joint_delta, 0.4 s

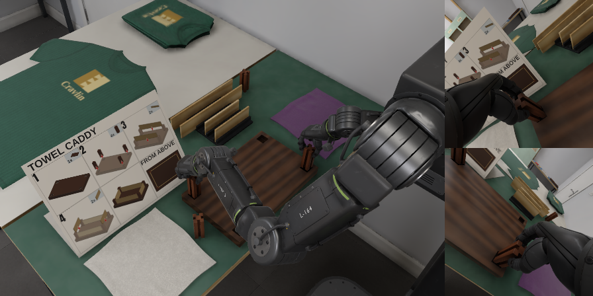R joints -7 19 -34 108 -11 -64 42, 383 -110 103, -4 0 -100, 100 0 -4, 22, tips 13 21 104, 20 55 106, 6 56 105, -9 36 47, -18 35 42. L joints 17 23 -29 79 10 -50 32, 556 211 108, 2 -3 -100, -100 -5 -2, 21, tips 13 -22 104, 20 -55 106, 5 -56 105, -9 -36 47, -18 -35 43. Torso joints 944. Base. Camera -56 718 1106, 47 -48 -74, -71 -70 0

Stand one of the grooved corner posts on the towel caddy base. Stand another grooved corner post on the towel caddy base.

R501496500466499531505485t501513497i499493498m500494498r500500500l500500500 L500489498467485529504485t501487496i499507498m500505498r500500500l500500500 B500500500
